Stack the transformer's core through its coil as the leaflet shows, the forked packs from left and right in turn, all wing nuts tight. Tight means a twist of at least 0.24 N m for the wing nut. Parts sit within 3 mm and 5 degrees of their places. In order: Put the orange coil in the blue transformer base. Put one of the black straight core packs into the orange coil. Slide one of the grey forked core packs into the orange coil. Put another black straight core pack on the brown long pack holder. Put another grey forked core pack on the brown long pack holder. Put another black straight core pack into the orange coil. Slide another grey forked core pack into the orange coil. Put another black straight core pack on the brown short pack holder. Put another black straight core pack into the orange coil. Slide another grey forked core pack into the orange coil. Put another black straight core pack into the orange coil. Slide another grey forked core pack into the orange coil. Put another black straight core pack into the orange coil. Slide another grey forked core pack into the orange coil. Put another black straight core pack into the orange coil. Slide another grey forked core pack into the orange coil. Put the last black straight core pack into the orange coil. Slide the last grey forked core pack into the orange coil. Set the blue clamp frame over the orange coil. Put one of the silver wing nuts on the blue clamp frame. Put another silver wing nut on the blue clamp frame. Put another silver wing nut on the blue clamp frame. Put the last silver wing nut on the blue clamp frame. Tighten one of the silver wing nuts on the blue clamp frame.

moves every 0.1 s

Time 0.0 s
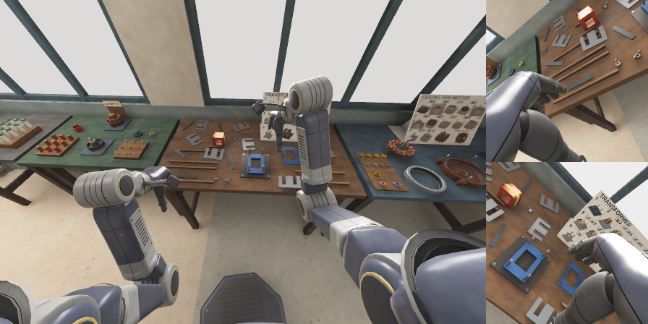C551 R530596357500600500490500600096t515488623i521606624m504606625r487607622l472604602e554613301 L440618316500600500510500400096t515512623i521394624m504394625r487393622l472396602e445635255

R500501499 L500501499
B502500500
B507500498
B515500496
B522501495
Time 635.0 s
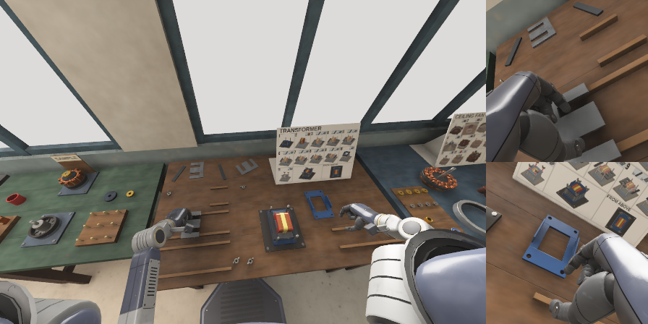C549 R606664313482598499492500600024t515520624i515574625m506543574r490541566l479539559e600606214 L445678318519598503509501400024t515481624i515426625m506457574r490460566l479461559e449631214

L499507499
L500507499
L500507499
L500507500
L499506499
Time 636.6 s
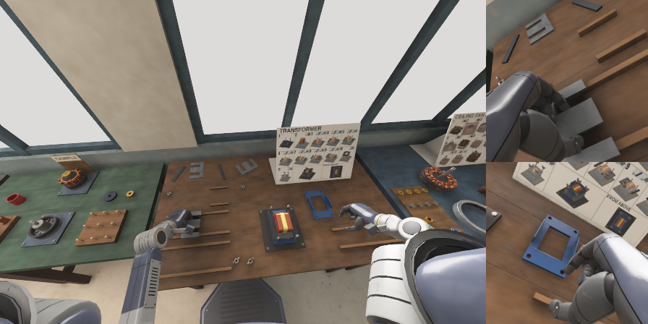C549 R606664313482598499492500600024t515520624i515574625m506543574r490541566l479539559e600606214 L445680317519598503509501400019t515476624i515428625m506456573r490460565l479461558e449631214

Lt501486496i502517496m500500497r500500497
Lt501484496i502518496m500500497l501500497
Lt501484496m500500497r500500497
L499501499m500500497r500500497l501499498
L499498499m500500497l500500498
L500496500m500500497r500500497l500500498
L500496500
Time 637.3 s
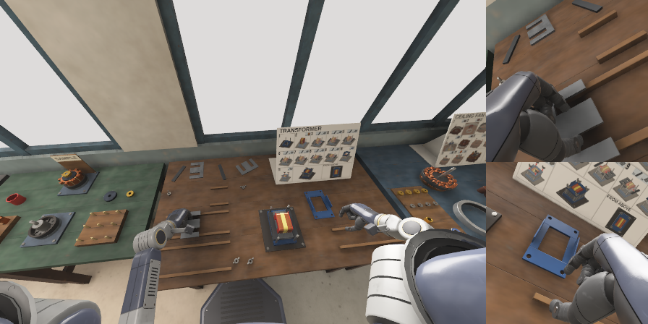C549 R606664313482598499492500600024t515520624i515574625m506543574r490541566l479539559e600606214 L445679317519598503509501400019t515476624i515429625m507456567r490460560l479460555e449631213

Lm500500497r500499497l500499498
L499500499
hold
Lm500499498r499499498l500499498
L503500500
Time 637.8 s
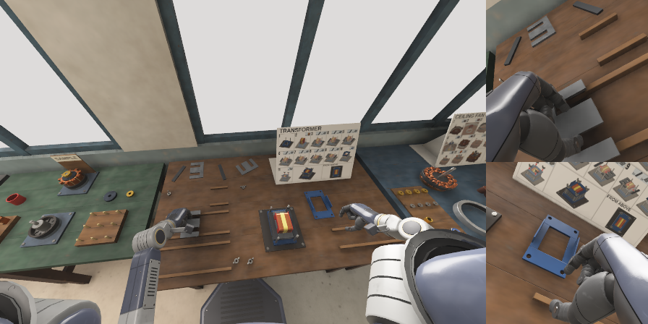C549 R606664313482598499492500600024t515520624i515574625m506543574r490541566l479539559e600606214 L445678317519598503509501400019t515476624i515429625m507456564r490459557l479459552e449631213

L508495500
L514491499
L518489498r500498499
L522491498
L525496497
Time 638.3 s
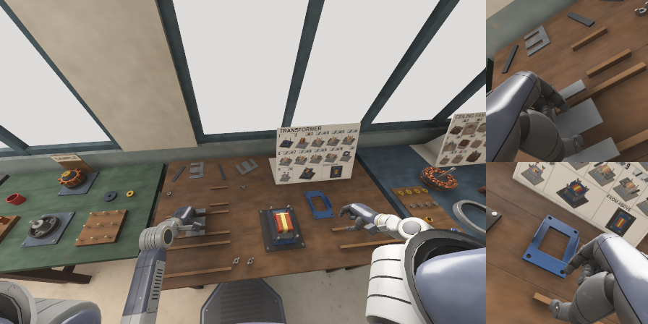C549 R606664313482598499492500600024t515520624i515574625m506543574r490541566l479539559e600606214 L453673317519598503509501400019t515476624i515429625m507455563r490457556l478458551e448630212

L526499496
L526500496501501501500
L527500497
L526500497
L526500498
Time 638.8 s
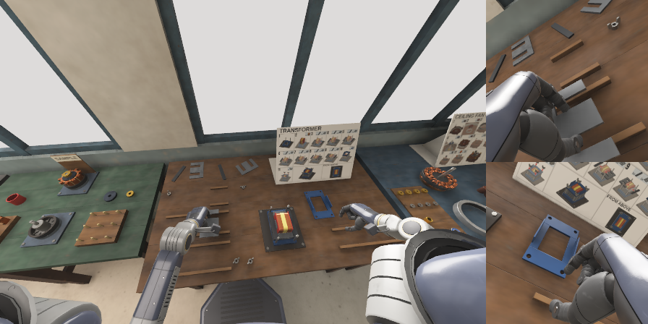C549 R606664313482598499492500600024t515520624i515574625m506543574r490541566l479539559e600606214 L468672316517598504509502400019t515476624i515429625m507455563r490457555l478458551e446630211

L527500498500500500500
L527500497
L527500496500500501500
L526500496
L526499496
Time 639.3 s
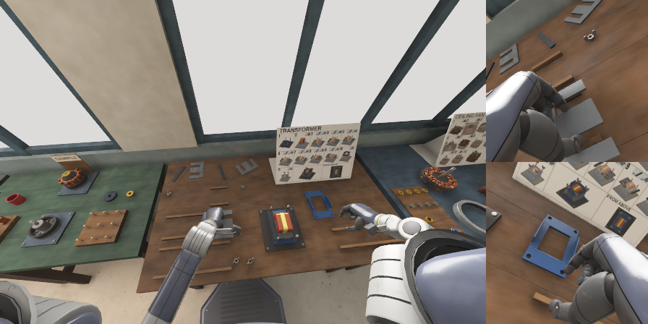C549 R606664313482598499492500600024t515520624i515574625m506543574r490541566l479539559e600606214 L483671314516599504509502400019t515476624i515429625m507455563r490457555l478458551e444631215

L527499496
L528498497
L527498497500500501500
L526498496
L526499496
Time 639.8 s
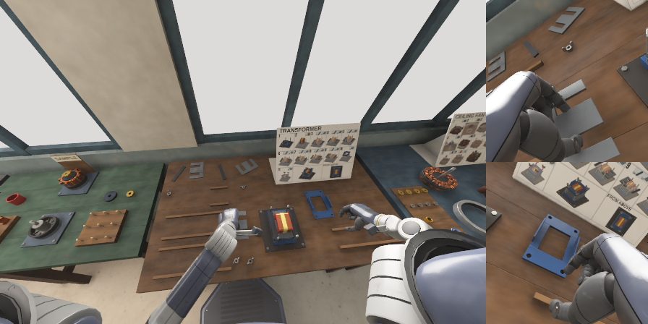C549 R606664313482598499492500600024t515520624i515574625m506543574r490541566l479539559e600606214 L498670313515599504509502400019t515476624i515429625m507455563r490457555l478458551e443633224

L526499497
L526498497
L527498498500500501500
L526499499
L523500500
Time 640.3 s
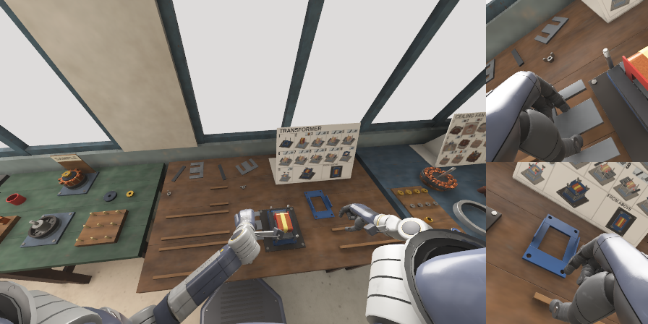C549 R606664313482598499492500600024t515520624i515574625m506543574r490541566l479539559e600606214 L513669312514599504509503400019t515476624i515429625m507455563r490457555l478458551e445635238

L518500500
L513500500
L508500500
Lt500484496i503517496
hold
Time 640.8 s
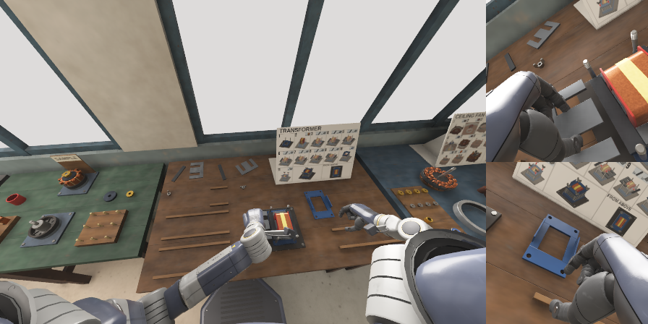C549 R606664313482598499492500600024t515520624i515574625m506543574r490541566l479539559e600606213 L520669312514599504509502400019t515476624i515429625m507455563r490457555l478458551e447635245

hold
hold
L499499499
L499498499
L499498499
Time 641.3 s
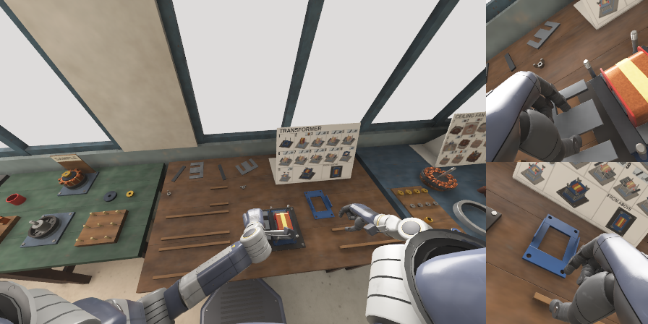C549 R606664313482598499492500600024t515520624i515574625m506543574r490541566l479539559e600606214 L520669312514599504509502400019t513476624i516429625m507455563r490457555l478458551e447635245

L499498499
L499499499
Lt503484496
hold
L500500499
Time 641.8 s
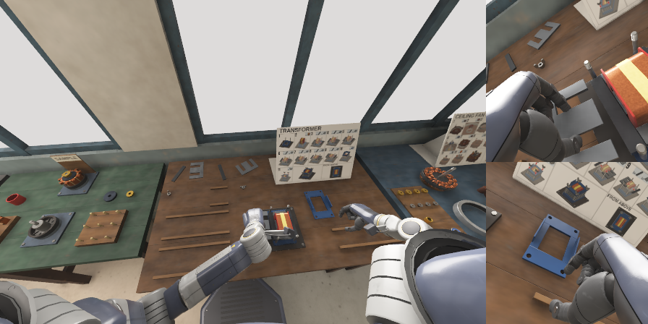C549 R606664313482598499492500600024t515520624i515574625m506543574r490541566l479539559e600606214 L520669312514599504509502400019t514476624i516429625m507455563r490457555l478458551e447635245

L501500499500499500500
L502499498500498500500
L503499498500497500500
L503500498500497500500
L504500499500497500500
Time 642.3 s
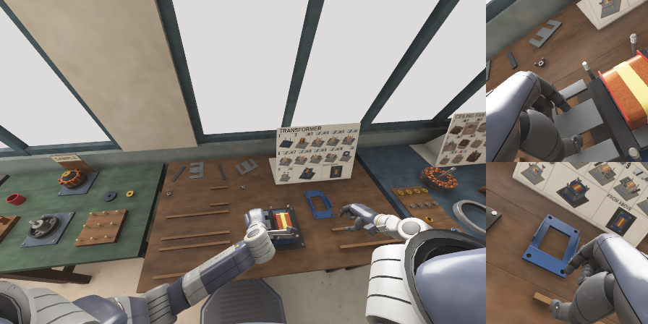C549 R606664313482598499492500600024t515520624i515574625m506543574r490541566l479539559e600606214 L521669312514599504513502401019t515476624i516429625m507455563r490457555l478458551e448635248

L504500499
L504500499
L504499499
L505499500
L505500500
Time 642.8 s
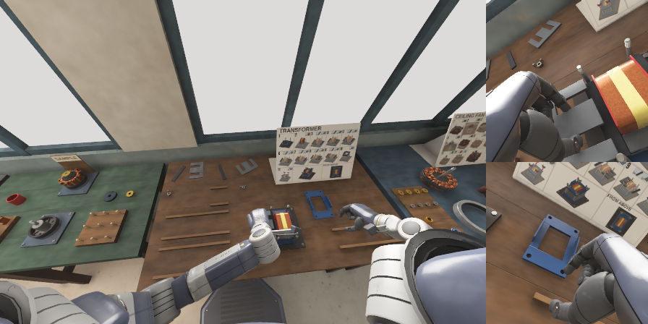C549 R606664313482598499492500600024t515520624i515574625m506543574r490541566l479539559e600606214 L524669312514599504514502401019t515476624i516429625m507455563r490457555l478458551e450635251

L505500500
L505500500
L505499499
L505500499
L505500500
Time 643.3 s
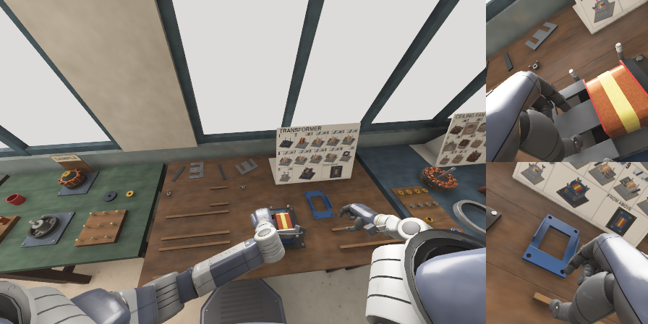C549 R606664313482598499492500600024t515520624i515574625m506543574r490541566l479539559e600606213 L527669312514599504514502401019t515476624i516429625m507455563r490457555l478458551e451634254

L504500500
L504500499
L505500499
L505499499
L505499499
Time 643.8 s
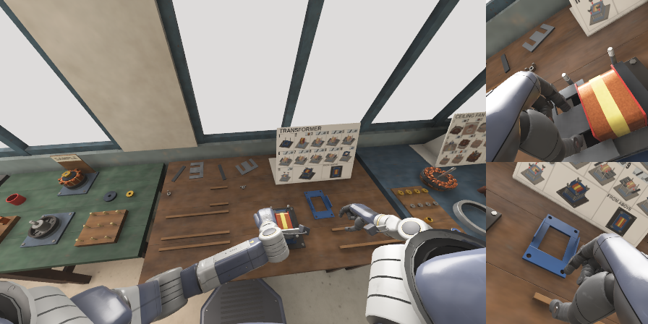C549 R606664313482598499492500600024t515520624i515574625m506543574r490541566l479539559e600606213 L530669312514599504514502401019t515476624i516429625m507455563r490457555l478458551e453633257

L505499499
L505500499
L505500500
L504499499t502484496i501517496
L503499499
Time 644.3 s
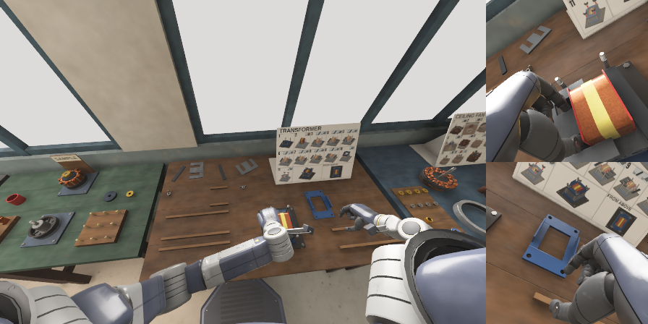C549 R606664313482598499492500600024t515520624i515574625m506543574r490541566l479539559e600606213 L533669313514599504515502401019t515476624i515428625m507455563r490457555l478458551e456633260

L503500499
L502500499
L501500499
hold
hold
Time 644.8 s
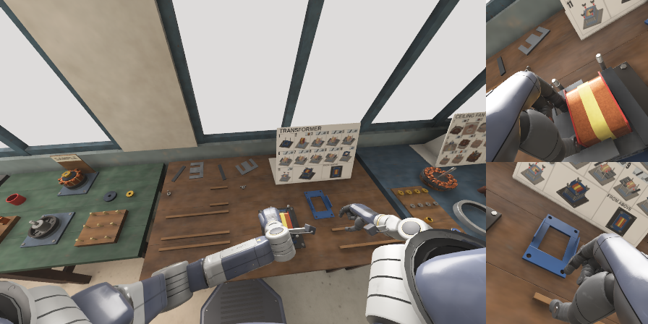C549 R606664313482598499492500600024t515520624i515574625m506543574r490541566l479539559e600606213 L535669313514599504514502401019t515476624i514428625m507455563r490457555l478458551e456632260

L499500499500502500500
L499500500500504500500
hold
L499500500501501500500
hold
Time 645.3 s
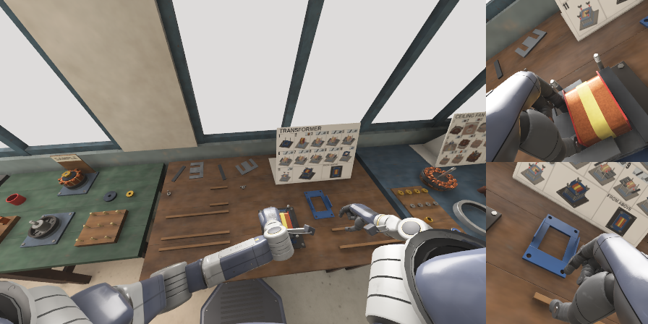C549 R606664313482598499492500600024t515520624i515574625m506543574r490541566l479539559e600606213 L535669313514599504510502401019t516476624i514429625m507455563r490457555l478458551e456632260

hold
L499500499t501488497i502513497
Lt500496499i501504499
Lt500501500i500499500
Lt500502500i500498500
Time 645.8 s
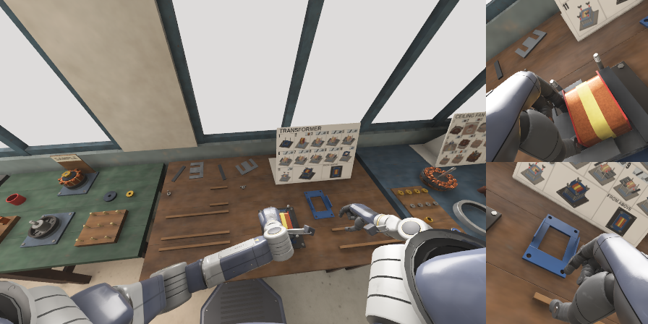C549 R606664313482598499492500600024t515520624i515574625m506543574r490541566l479539559e600606213 L534669313514599504510503401021t516477624i514428625m507455563r490457555l478458551e456632260

Lt500502500i500498500
Lt500503500m500500501r500501501l500500501
Li500499500m500501505r500502504l500501503
Lm500502507
Li501500500m500501507r500502506l501502506
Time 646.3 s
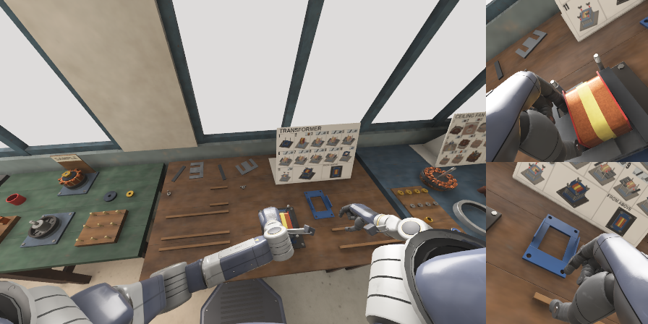C549 R606664313482598499492500600024t515520624i515574625m506543574r490541566l479539559e600606214 L535669313514599504510503401024t515480624i514426625m507457567r490459559l478459553e456632260

Lm500500506r500500504l500501504
Lr500500503l500500503
L499500499r500500502l500500502
L499497499m500500501r500500502
L498494499499500499500r500500502
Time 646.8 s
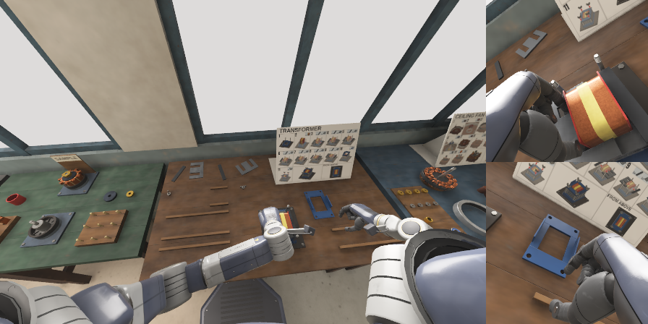C549 R606664313482598499492500600024t515520624i515574625m506543574r490541566l479539559e600606214 L534668313514599504510503401024t516480624i515426625m507457573r490459564l478461558e456632260

L494495499499501497500r500500502l501500501
L489497499498501495500
L485499498499501496500r500501501
L484500498
L484502497
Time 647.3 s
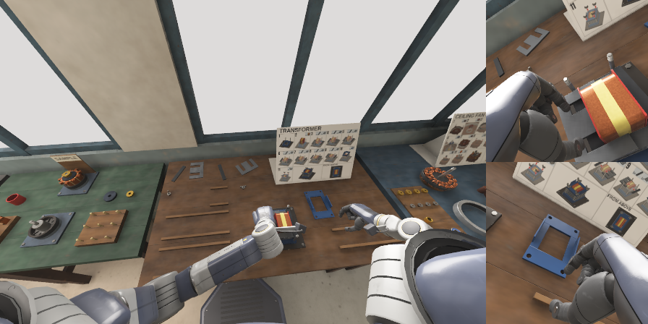C549 R606664313482598499492500600024t515520624i515574625m506543574r490541566l479539559e600606214 L529667313519598502509500400024t516480624i515426625m507457574r490460566l479461559e451634253

L485503497
L486504497
L488506498
L492510499
L495512500
